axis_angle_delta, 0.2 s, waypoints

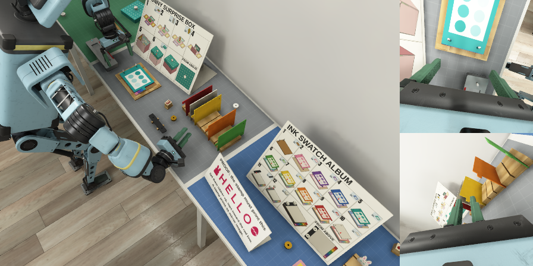R 378 -661 104, 95 31 -1, 19 -60 -77, 18. L 392 -104 64, 0 -26 -97, -100 0 0, 110. Base. Camera 7 -1226 1168, 33 42 -84, 79 -61 0

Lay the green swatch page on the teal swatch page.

right position: 0.2 -2.1 -0.4; rotation: -0.85 -0.27 -0.45 8.9
left position: 0.0 0.0 0.0
